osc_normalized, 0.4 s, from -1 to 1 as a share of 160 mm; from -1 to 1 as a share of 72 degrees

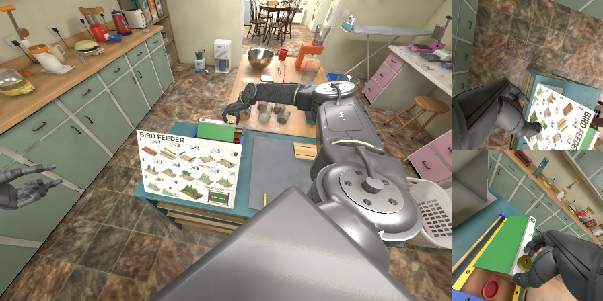R 583 -406 169, -1 -1 -100, 83 55 -2, 42, tips 13 12 105, 20 67 106, 5 67 106, -8 34 55, -18 33 50. L 504 201 356, 22 -89 -40, 2 -41 91, 25, tips 13 -13 105, 13 -66 106, 6 -37 62, -8 -34 56, -18 -33 50. Base. Head -35 52. Camera 115 -44 685, 50 -35 -79, -57 -82 0

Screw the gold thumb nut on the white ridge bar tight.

[0.000, 0.005, 0.003, 0.007, -0.004, 0.265, -0.05, 0.000, 0.000, 0.000, 0.000, 0.000, 0.000, 0.000, 0.000, 0.000, 0.000, 0.000, 0.000, 0.000, 0.000, 0.000, 0.003, -0.002, -0.001, 0.000, 0.000, 0.000, 0.37, 0.000, 0.000, 0.000, 0.000, 0.000, 0.000, 0.000, 0.000, 0.000, 0.000, 0.000, 0.000, 0.000, 0.000, 0.000, 0.000, 0.000, 0.000, 0.000, 0.000]
